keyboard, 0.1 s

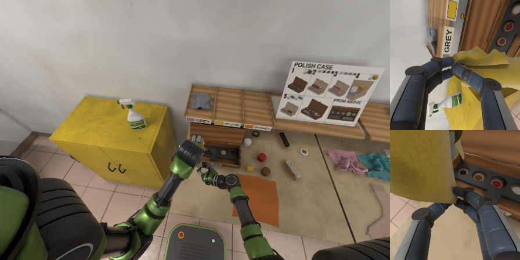R 43 877 381, -34 53 78, 92 0 40, 0, tips 0 -5 146, 12 5 148, -12 4 148. L 15 640 413, 13 47 87, 1 88 -47, 0, tips 0 5 143, 12 -10 145, -12 -9 145. Base. Camera 1811, 0 80 60, 100 0 0

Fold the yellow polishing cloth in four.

-
